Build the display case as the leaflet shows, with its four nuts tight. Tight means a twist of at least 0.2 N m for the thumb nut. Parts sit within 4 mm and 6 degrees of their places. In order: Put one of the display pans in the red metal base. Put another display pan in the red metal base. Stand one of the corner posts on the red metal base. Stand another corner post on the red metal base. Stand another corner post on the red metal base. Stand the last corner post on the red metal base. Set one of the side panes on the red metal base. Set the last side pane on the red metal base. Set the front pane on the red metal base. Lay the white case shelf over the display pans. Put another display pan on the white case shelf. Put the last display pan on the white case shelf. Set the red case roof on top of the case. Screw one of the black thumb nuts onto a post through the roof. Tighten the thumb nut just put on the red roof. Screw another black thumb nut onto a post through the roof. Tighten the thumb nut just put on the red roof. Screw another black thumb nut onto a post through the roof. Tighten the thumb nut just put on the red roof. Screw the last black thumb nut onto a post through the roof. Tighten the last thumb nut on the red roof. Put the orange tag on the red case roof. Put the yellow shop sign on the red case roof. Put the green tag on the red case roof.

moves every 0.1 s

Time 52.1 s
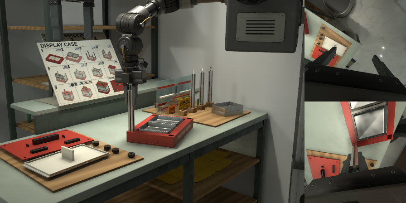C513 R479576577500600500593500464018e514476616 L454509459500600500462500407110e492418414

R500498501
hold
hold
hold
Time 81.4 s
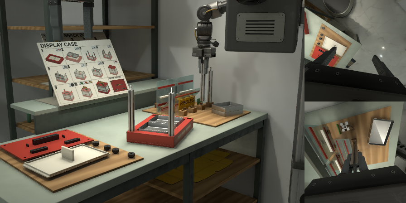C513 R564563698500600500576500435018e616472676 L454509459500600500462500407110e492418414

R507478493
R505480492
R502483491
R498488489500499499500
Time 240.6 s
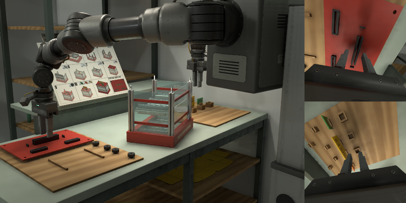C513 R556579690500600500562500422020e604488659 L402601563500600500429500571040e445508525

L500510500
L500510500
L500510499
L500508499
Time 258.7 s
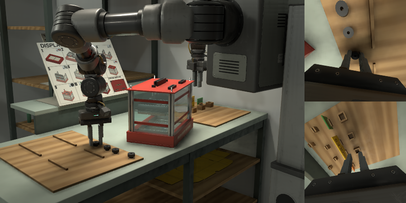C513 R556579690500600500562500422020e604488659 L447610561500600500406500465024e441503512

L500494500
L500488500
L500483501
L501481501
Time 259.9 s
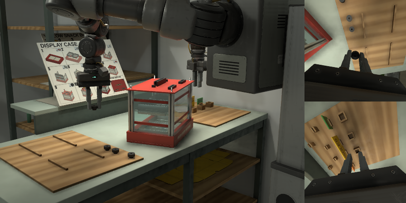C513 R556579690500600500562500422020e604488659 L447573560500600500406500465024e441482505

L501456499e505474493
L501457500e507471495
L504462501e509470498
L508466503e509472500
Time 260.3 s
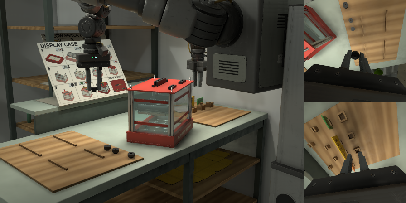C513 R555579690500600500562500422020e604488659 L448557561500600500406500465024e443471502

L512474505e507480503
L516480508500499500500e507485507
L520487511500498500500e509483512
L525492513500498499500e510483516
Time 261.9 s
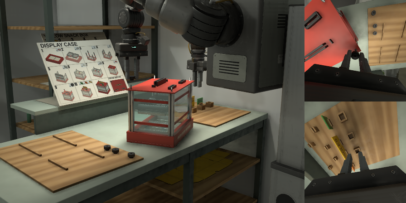C513 R556579690500600500562500422020e604488659 L480552577500600500409500458024e455460525

L500509501
L500508500
L500505499
hold
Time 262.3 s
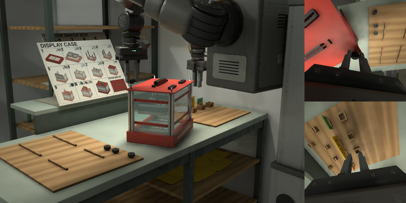C513 R556579690500600500562500422020e604488659 L480554577500600501410500457024e454462526

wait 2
L499500500
L498501500
L497501500
L497501500
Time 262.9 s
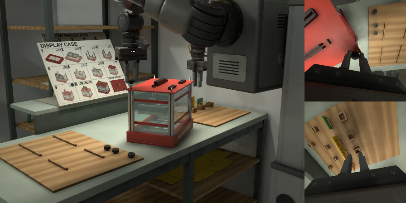C513 R556579690500600500562500422020e604488659 L480555577500600501410500457024e454463526

hold
hold
hold
L501500499
hold
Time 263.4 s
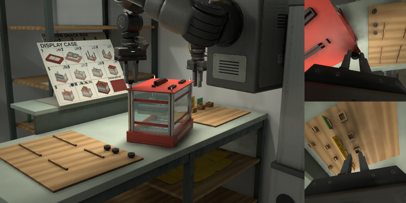C513 R556579690500600500562500422020e604488659 L479555577500600501410500457024e454463526

L501501499
L501501500
L501501500
L501501500
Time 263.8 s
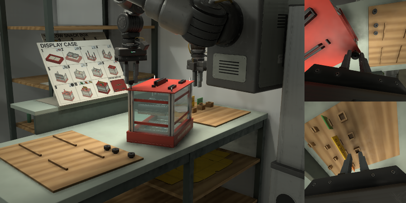C513 R556579690500600500562500422020e604488659 L479555577500600501410500457024e453463526

L500502500
L500502500
hold
L500501500
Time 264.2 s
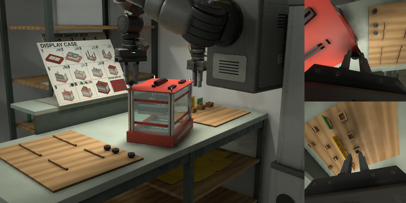C513 R556579690500600500562500422020e604488659 L479556577500600501410500457024e453463526

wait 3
L499500500
L499501499
hold
L500502499
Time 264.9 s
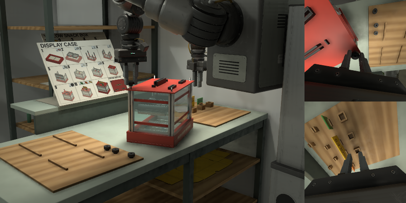C513 R556579690500600500562500422020e604488659 L479556577500600501410500457024e453464526

L501502500
hold
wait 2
L500500500
L500501500
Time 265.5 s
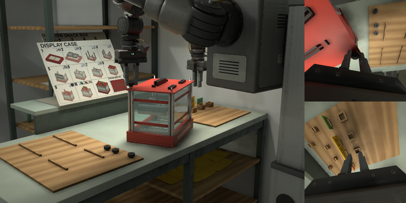C513 R556579690500600500562500422020e604488659 L479557577500600501410500457024e453464526

L500502500
hold
L500501500
L500501500
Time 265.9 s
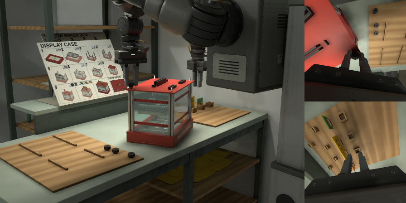C513 R556579690500600500562500422020e604488659 L479558577500600501410500457024e453465526

hold
hold
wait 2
L499501500
hold
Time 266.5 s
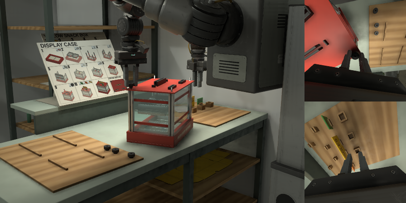C513 R556579690500600500562500422020e604488659 L479558577500600501410500457024e453465527

L500502500
hold
L500502500
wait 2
L500503499500511500500
L500503499500524500500e502497501
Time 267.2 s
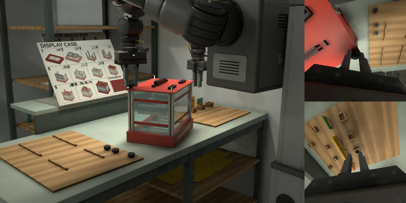C513 R556579690500600500562500422020e604488659 L479558577500600501408500461024e453465527

L500502499499541500500e503495501
L500502499499552500500e503495502
L500502500499558500500e503495502
L500502500500560500500e503495502
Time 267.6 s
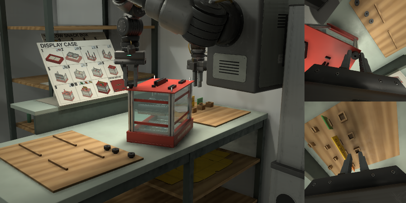C513 R556579690500600500562500422020e604488659 L479558577500600500401500513024e454463527

L500502499500561500500e503495501
L500502499500560500500e503495501
L500502500500560500500e503495501
L500501500500559500500e504495502
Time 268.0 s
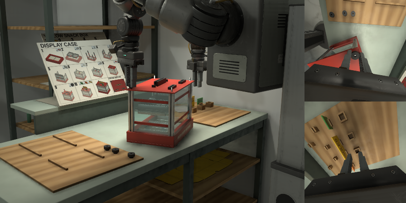C513 R556579690500600500562500422020e604488659 L479558577500600501450500586024e455460527

L500501500500560500500e504494502
L501501500500560500500e505494503
L501501500500560500500e505494503
L501501500500558500500e501500502
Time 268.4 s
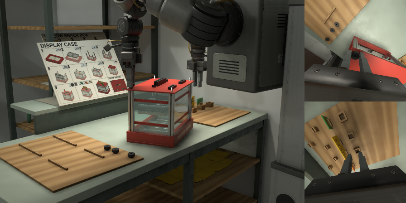C513 R556579690500600500562500422020e604488659 L479558577500600500528500596024e457458528

L501501500500548500500e496507500
L500501500500536500500
L500501500500520500500
hold
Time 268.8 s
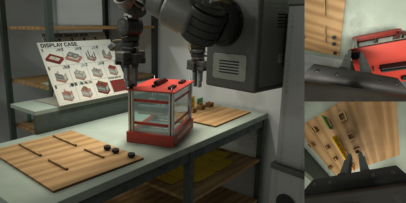C513 R555579690500600500562500422020e604488659 L479558577500600500572500569024e456459528

hold
hold
L500501499500511500500
L500501499500524500500
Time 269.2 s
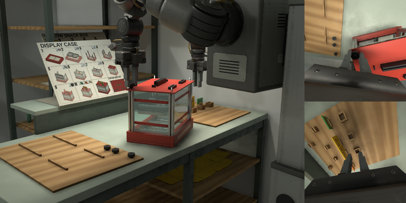C513 R556579690500600500562500422020e604488659 L479558577500600500576500565024e456459528

L500501499500539500500
L501501500500550500500e504495501
L501501500500557500500e500501500
L501501500500559500500e498504500
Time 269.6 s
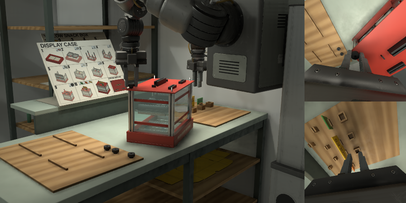C513 R556579690500600500562500422020e604488659 L479558577500600500600500508024e457458528

L500501499500560500500e498502499
L500501499500560500500e502497501
L500501500500560500500e502498501
L500502500500559500500e498504500
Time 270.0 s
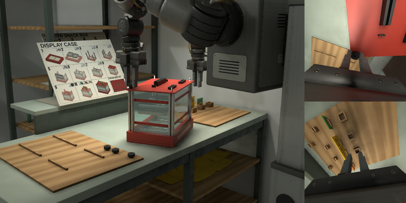C513 R556579690500600500562500422020e604488659 L479558577500600500574500433024e457458528

L500502499500559500500e497504499
L500502499500559500500
L500502499500559500500
L501502499500558500500
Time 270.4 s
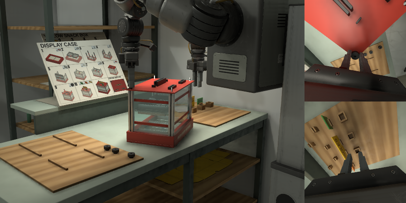C513 R556579690500600500562500422020e604488659 L479558577500600501513501401024e457458528

L501501499499548500500
L500501499499535500515e504495501
L500501499500520500511
L500501499500508500500
